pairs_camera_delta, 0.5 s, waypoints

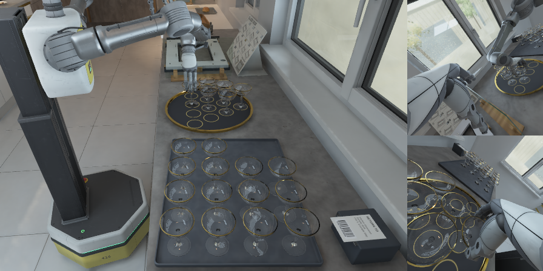R -54 -248 1366, -1 81 58, 4 58 -81, 75, tips 11 6 134, 26 96 136, 7 100 136, -11 98 131. L -227 -666 1484, 28 85 45, -87 3 49, 104, tips 9 10 133, 25 -112 135, 6 -113 135, -11 -113 131. Base. Camera 704, 0 -81 -58

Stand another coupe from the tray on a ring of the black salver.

R: position x=+0 y=+3 z=+1 rotation rx=-0.4 ry=-0.4 rz=-0.5 grip=-14 thumb thumb_x=-3 thumb_y=+11 thumb_z=+0 index index_x=-1 index_y=-5 index_z=+0 middle middle_x=+0 middle_y=-3 middle_z=+0 ring ring_x=+0 ring_y=-2 ring_z=+0 | L: position x=+0 y=+0 z=+0 index index_x=+0 index_y=+0 index_z=+0 middle middle_x=+0 middle_y=+0 middle_z=+0 | base forward=+0 left=+0 turn_left=+0.0
